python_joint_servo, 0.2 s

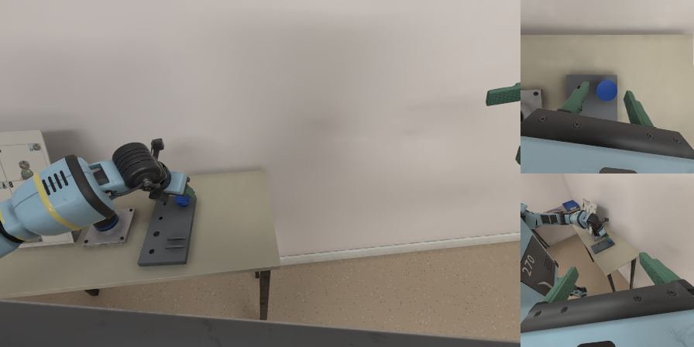R joints 62 87 -34 116 -35 62 -52, 365 -284 434, 24 88 -41, 97 -24 4, 110. L joints 56 48 -60 105 -134 74 45, 507 262 82, 43 -4 -90, -9 -100 0, 64. Torso joints 516. Base. Head 4 46. Camera 94 6 602, 69 5 -72, 7 -100 0
right.servo_j([1.077, 1.518, -0.592, 2.024, -0.609, 1.078, -0.916])
right.gripper.move(0.110)
left.servo_j([0.976, 0.844, -1.054, 1.830, -2.345, 1.300, 0.794])
left.gripper.move(0.064)
torso.move(0.516)
base.move(0.000, 0.000, 0.000)
head.move(0.070, 0.802)

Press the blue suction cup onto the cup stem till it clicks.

left.servo_j([0.970, 0.842, -1.056, 1.824, -2.350, 1.292, 0.793])
